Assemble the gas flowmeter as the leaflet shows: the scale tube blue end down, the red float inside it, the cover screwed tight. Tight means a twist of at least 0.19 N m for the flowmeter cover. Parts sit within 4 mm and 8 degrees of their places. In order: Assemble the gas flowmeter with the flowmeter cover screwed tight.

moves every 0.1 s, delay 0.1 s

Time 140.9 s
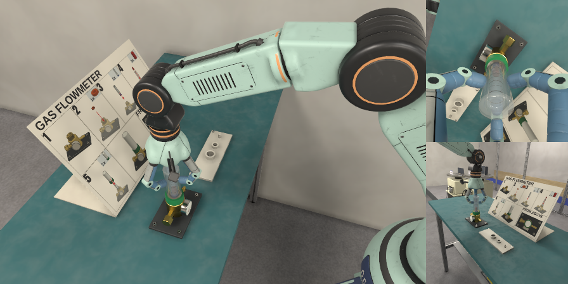C544 R476642366500600500405500531031t500476631i520512632m480511632e554550341

R500501500500518500500
R500501500500518500500
R500501501499518500500
R500501501499518500500i494498497m507497497
R500501500500518500500
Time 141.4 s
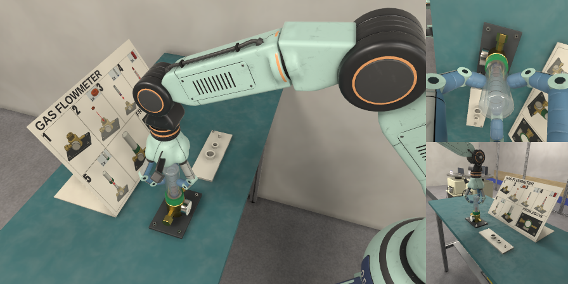C544 R476642366500600500421500561031t500476632i520512632m480511632e554551341

R500501500500517500500
R500500500500511500500
hold
R499501500
hold
R499501500500502500500i492499496m505495497
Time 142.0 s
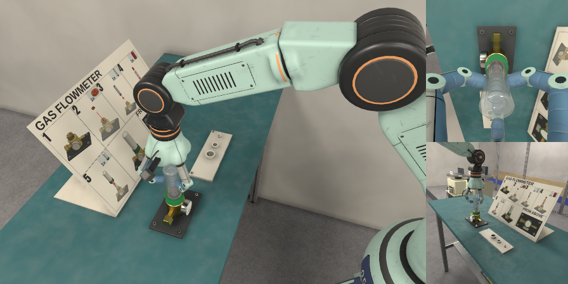C544 R476642366500600500434500575032t500476631i521511632m481513632e554551341

R499501500500508500500
R499501500500514500500
R500501500500510500500
R500500500500504500500
Ri492500497m504494497
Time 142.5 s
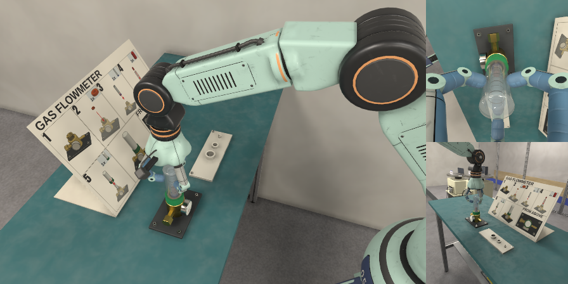C544 R476642366500600500445500583032t500476631i521511632m481513632e554550341

R499501500
R499501500500501500500
R499501500500504500500
R499501500500508500500
Ri491501497m504493497
hold
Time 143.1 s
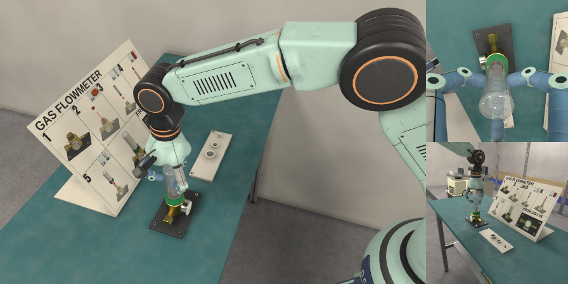C544 R476642366500600500450500587032t500476631i521511632m481513632e554551341

hold
Rt500502499i495500499m502497499
Rt500501500i500499500m501500500
Rt500498500i502501500m498501500
Rt500498500
hold
R500500500
Rt500497500i502501500m498501500
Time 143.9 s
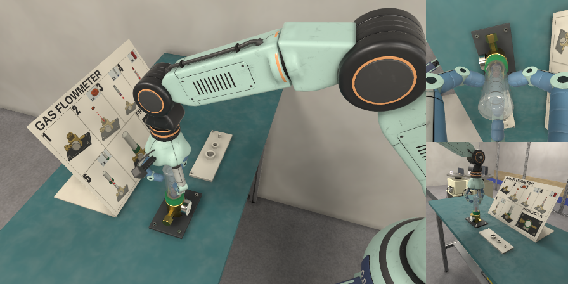C544 R476642366500600500451500587036t500473632i523512632m479514632e554551341

hold
Rt500498500i502501500m498501500
Ri501502500m498501500
Rt500498501i503503501m496501501
hold
R500499500t500496502i504503503m495502503
R500498500
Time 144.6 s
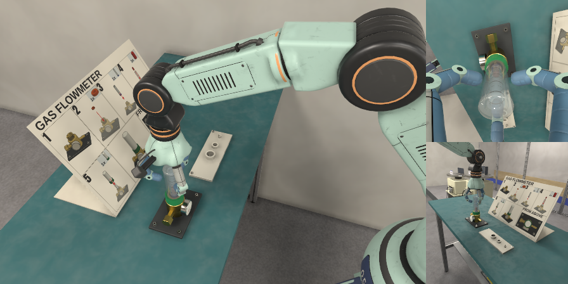C544 R476642366500600500451500587045t500469632i527515633m474515633e554551341

R500495499t500495505i505503505m495503505
R501493499t500497504m496502504
R501491500t500496506i505503506m495503506
R500488501t500496505
R500485501t500495506i504503506m496502506
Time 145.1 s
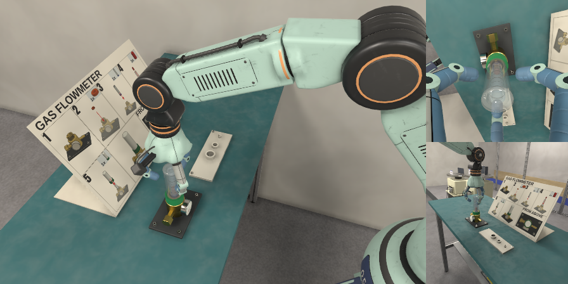C544 R476639366500600500451500587059t500464638i533519639m468519639e555550341

R500484500t500497504m497501504
R500483500t500494505i504502505m496502505
R500481500
R500479500t500494502i504502502m496502502
R500478500
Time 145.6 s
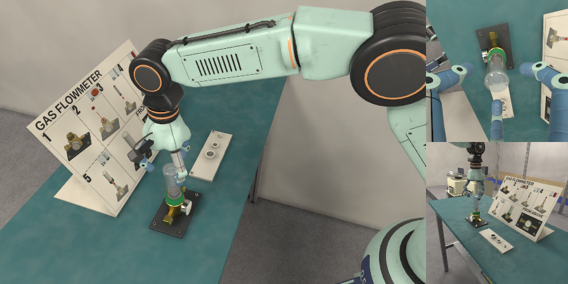C544 R476630366499600500451500587074t500455646i539522646m461522646e557548340

R501477500t500495500i504503500m495503500
R502477500
R502477500t500495500i505503500m495503500
R503477500t500496500
R506477500t500494500i505503500m495503500
